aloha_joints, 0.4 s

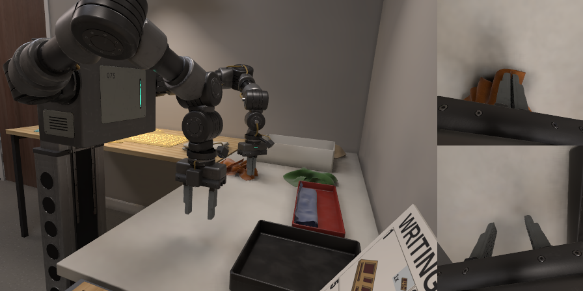R joints 110 21 -124 110 -59 9 86, 494 -177 853, 0 0 -100, 100 0 0, 50. L joints 101 44 -117 110 -69 0 114, 482 321 811, 0 0 -100, -64 -76 0, 2. Torso joints 655. Base. Camera 765 -765 1161, -36 91 -22, 93 38 5
[1.758, 0.767, -2.048, 1.925, -1.197, 0.007, 1.997, 0.02, 1.924, 0.368, -2.158, 1.916, -1.034, 0.163, 1.495, 0.45, 0.655, 0.000, 0.000, 0.000]

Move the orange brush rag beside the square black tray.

[1.767, 0.753, -2.040, 1.927, -1.206, 0.017, 2.014, 0.04, 1.928, 0.387, -2.161, 1.927, -1.036, 0.160, 1.485, 0.45, 0.655, 0.000, 0.000, 0.000]
